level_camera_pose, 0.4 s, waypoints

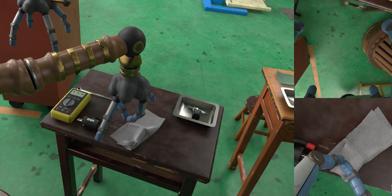R 3 654 690, 3 100 -3, 77 -4 -63, 0, tips 0 -9 175, 133 0 169, 0 6 174, -134 0 167. L -354 539 995, 0 100 0, 65 0 -76, 195, tips 0 110 179, 110 0 179, 0 -110 179, -110 0 179. Camera 1460, 6 63 77, 99 -10 0
R501663423503600497577496437000t500500500i500500500m500500500r500500500 L412635499500600500565500424195t500500500i500500500m500500500r500500500

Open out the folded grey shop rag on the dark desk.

R500665422504600497578495437000t500495504i514500488m500508505r488500490
